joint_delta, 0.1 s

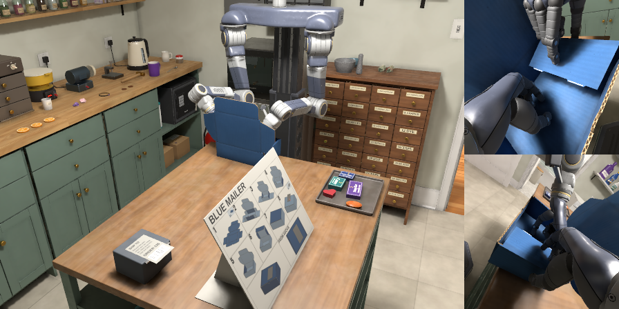R joints -48 15 61 98 35 -108 -86, 385 -80 949, 2 18 -98, 8 98 18, 34, tips 15 15 125, 15 84 126, 7 44 74, -10 41 66, -21 40 60. L joints 29 -2 -41 101 24 -71 -24, 391 37 896, -13 -16 -98, -79 61 1, 13, tips 16 -28 123, 16 -68 124, 6 -43 72, -10 -41 65, -22 -39 59. Torso joints 707. Base. Camera 1812 741 1685, -78 -44 -45, -48 88 -2

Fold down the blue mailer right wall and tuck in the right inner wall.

R500501458509418496505475t501521496i502477496m500500497r500500497l500500497 L500499500482495502498507t499505501i499497501m500500500r500500500l500500500 T499 B500500500
